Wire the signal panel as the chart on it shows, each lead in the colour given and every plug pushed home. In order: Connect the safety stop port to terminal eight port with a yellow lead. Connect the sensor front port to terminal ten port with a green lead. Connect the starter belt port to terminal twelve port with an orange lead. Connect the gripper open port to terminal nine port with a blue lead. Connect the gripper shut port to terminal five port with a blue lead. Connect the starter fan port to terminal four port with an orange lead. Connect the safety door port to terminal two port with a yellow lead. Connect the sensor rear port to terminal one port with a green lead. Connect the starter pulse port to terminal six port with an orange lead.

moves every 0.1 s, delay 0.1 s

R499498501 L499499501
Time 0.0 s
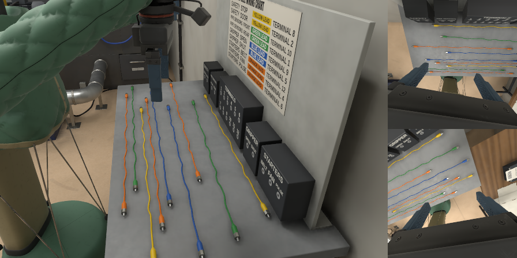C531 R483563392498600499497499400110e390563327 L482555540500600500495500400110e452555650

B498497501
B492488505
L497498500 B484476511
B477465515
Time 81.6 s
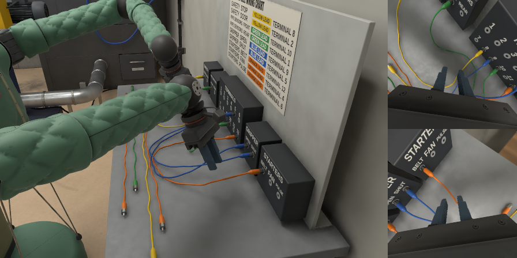C531 R515629411537591479450500413025e419564320 L490622514528590533577500436026e423553610

R475502483499517501500 L468505540500481501500e482505526
R474502484499517501500 L467506539500481501500
R475502485500517500500 L469505538500481500500
R476503484500518500500 L470506538500481500500
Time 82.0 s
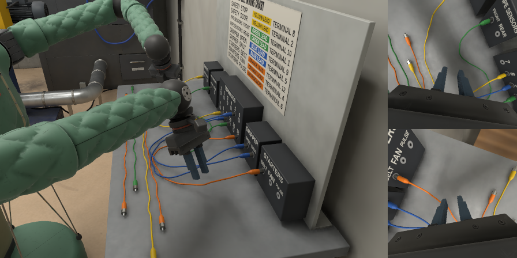C531 R504631404529591471430499429025e415565316 L477624530517590539592500460026e414555623

R478504484500518501500 L470506538500481501500
R477504483500517501500 L469508538500481501500e477506524
R475503483500517500500e493502494 L467508537500481501500e475493521
R474504482500517500500 L466509536500481500500e473493522
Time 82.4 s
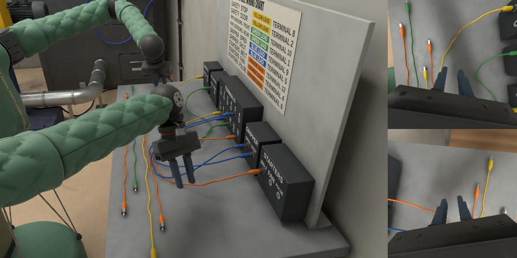C531 R495633396520591465414500449025e411567312 L465628546505591542599500487026e403558634

R475506481500518500500 L465511536500481500500e472504524
R479512482500516501500 L469518532499485501500e476514521
R483519483500513501500 L476525523500490501500
R487520486500509500500 L483526514500494500500
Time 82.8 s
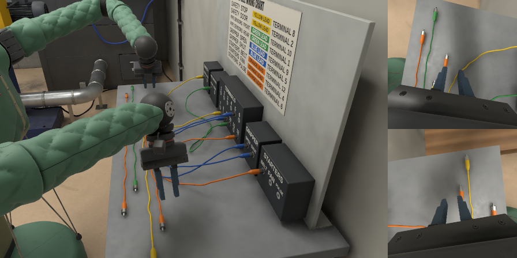C531 R485636388511591461404500472025e406568308 L451633561494591541599500513026e390558645

R491515490500506500500 L489520508500496500500
R494507494 L493510504
R496502498 L496503501
hold
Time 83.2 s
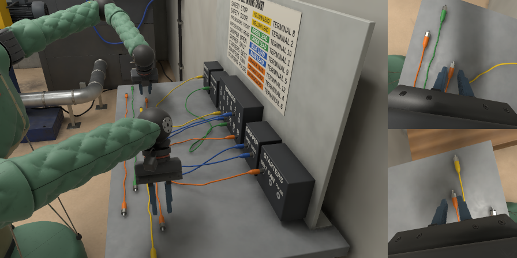C531 R481643383507591460402499482025e403572305 L446642565491591541598501520026e386563648

hold
L500498501
hold
hold
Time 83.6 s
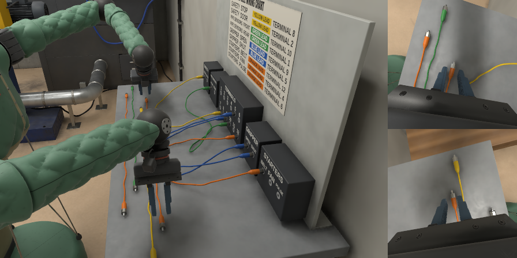C531 R481644383507591460402499482025e402572305 L446643565491591541598501520026e386563648

hold
R499506501500501500500 L499508502500502500500
R499514501 L500517504500505500500
R499516501499501500500 L501520504
R499513502 L501517502
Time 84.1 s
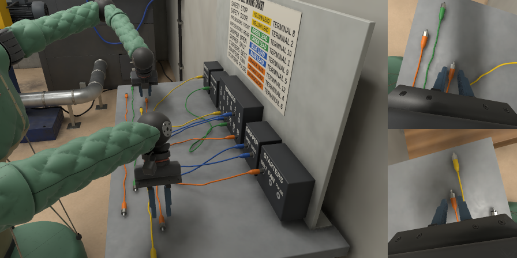C531 R481647384506592460402499483025e403573305 L446646566492591541599501516026e386565649

R499510501 L500513501
R498507500 L499508501
L498504500
R499500500
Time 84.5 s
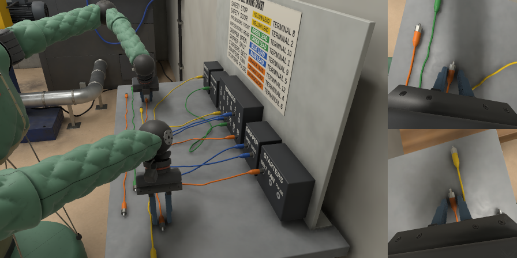C531 R481652384506591459401499483025e404575306 L447652566493591541599501515026e387567649

R499500500
R499500500500500500475 L499501500500500500475
hold
hold
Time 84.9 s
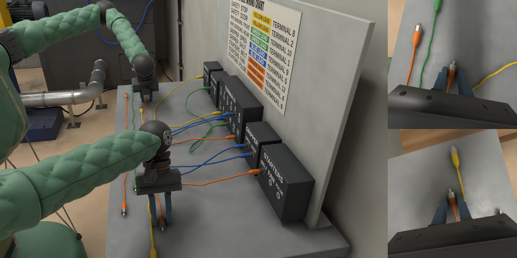C531 R481652384506591459401499483025e404575306 L447652566493591542599500515026e387567648

hold
hold
hold
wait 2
R502492502500495500500 L505487499499505500500e502492498
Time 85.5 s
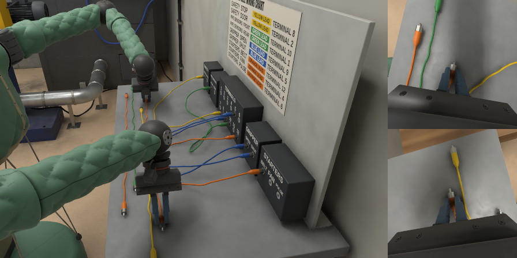C531 R481652384506591459401499483013e404575306 L446652566493591542599501515013e387567648

R504483505500490500500 L510473496499511500500e502485497
R504473507500486500500 L511459491500515500500e505481493
R504469507500483500500 L512453488500518500500e505480493
R507466506500481500500 L516454484500519499500e508480491
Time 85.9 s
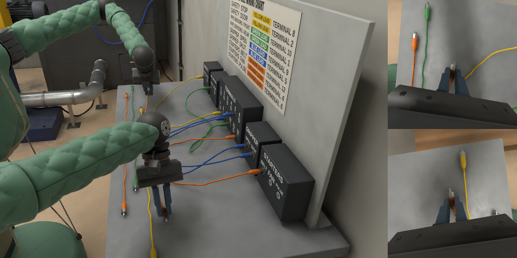C531 R482645386512591461405499468013e403573305 L451640564500591542600501498013e387562647

R509467507500481500500 L520461481500519499500e513481487
R510469508500481500500 L526473475501519500500
R510472508500482500500 L532483469500519500500
R514476508500482499500e503490504 L535489463500519500500
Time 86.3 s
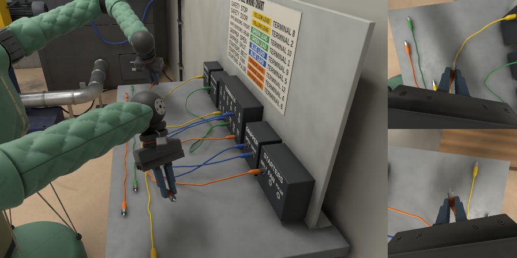C531 R486632389523591466418499442013e401568304 L460626554512591540595501470013e392553643

R519482508500482499500 L535492460500519499500
R524488508500481499500 L535493460500519499500
R527494507500481500500 L534494461499520500500e530496469
R530497506500481499500 L533495463499520500500
